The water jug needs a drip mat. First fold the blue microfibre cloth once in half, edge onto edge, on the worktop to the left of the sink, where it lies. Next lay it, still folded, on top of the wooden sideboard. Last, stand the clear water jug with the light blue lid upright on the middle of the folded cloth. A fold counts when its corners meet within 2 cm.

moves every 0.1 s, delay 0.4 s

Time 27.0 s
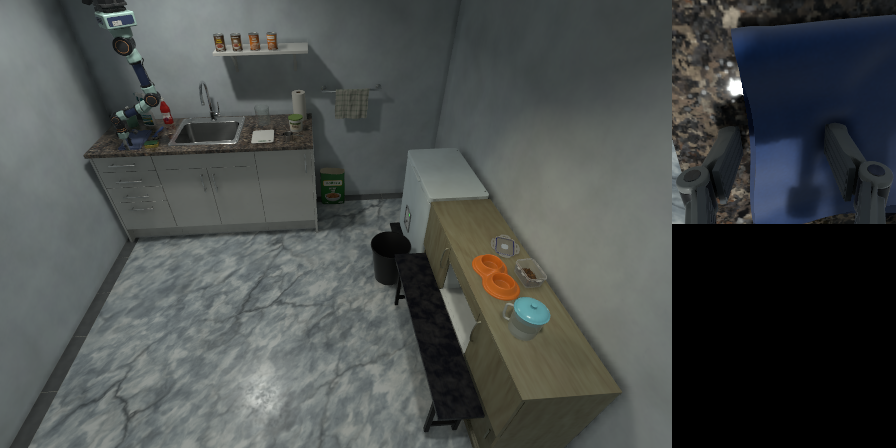C540 R103818871499600507489493599053e173731879

R501503503501500500490
R501503502501500500490
R501503500501500500490
R501503500501500500490
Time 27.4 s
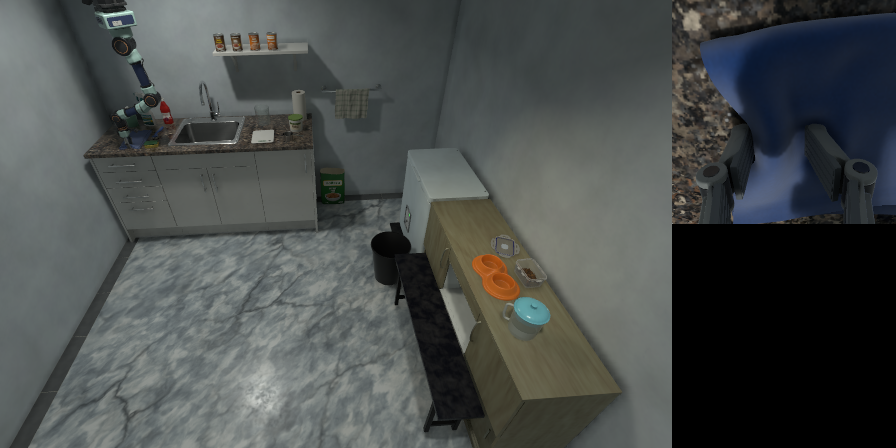C540 R103818876499600506489494599035e174731878

R502504500500500500490
R502504500499500500490
R502504499499500500490
R502505499500500499490
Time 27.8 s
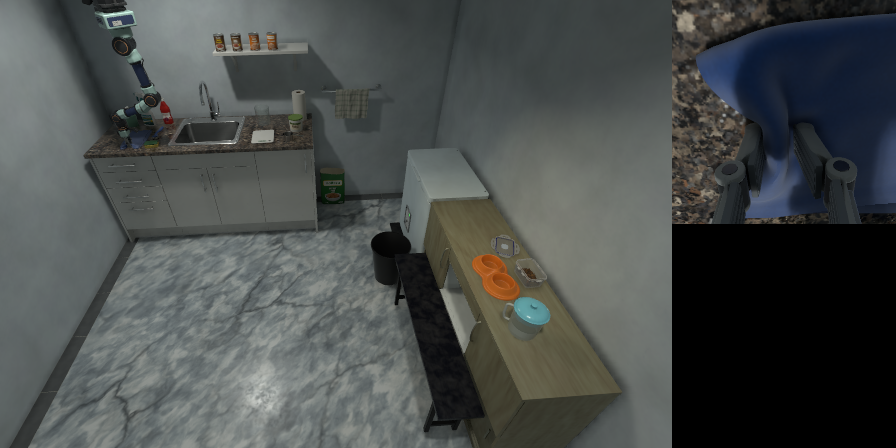C540 R102818876499600507489493599025e174731878

R502505499500500499492
R502506500499500499494
R502505499499500500495
R502505499499500500495
